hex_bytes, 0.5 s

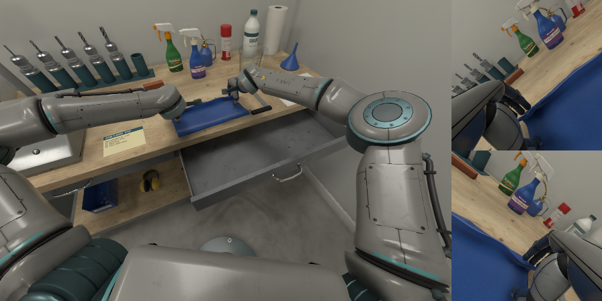R 30 421 600, -6 98 21, -26 -22 94, 46, tips 15 16 122, 21 78 123, 4 77 123, -13 78 120, -28 79 107. L -208 420 483, -10 97 20, 44 23 -87, 46, tips 15 -17 122, 21 -78 123, 4 -78 123, -12 -78 120, -28 -79 107. Camera 610, 0 81 59, 100 0 0

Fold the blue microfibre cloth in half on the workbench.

8509A37905F57F68018218008008008008008008008008008008008008008008007F365A799A057F5801836800800800800800800800800800800800800800800800
